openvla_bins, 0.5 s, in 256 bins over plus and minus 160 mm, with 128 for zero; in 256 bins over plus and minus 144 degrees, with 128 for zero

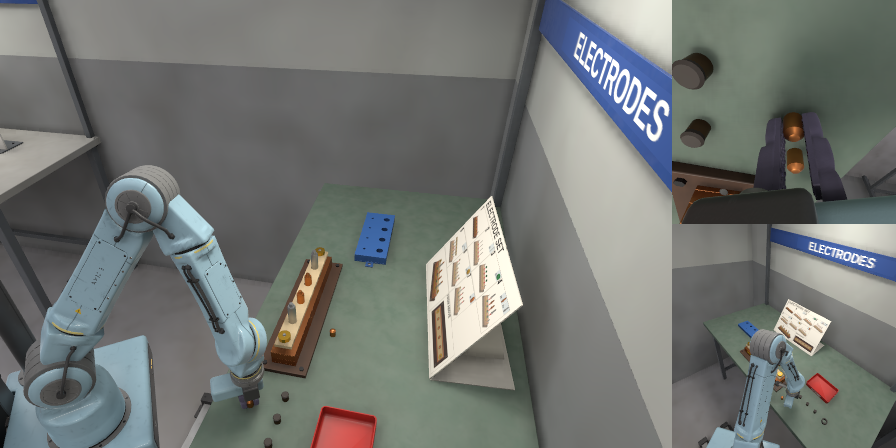R -184 389 955, 1 83 56, -95 18 -24, 14. Base. Camera 1734, -1 -83 -56

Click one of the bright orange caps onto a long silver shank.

153 42 142 128 110 116 0 128 128 128
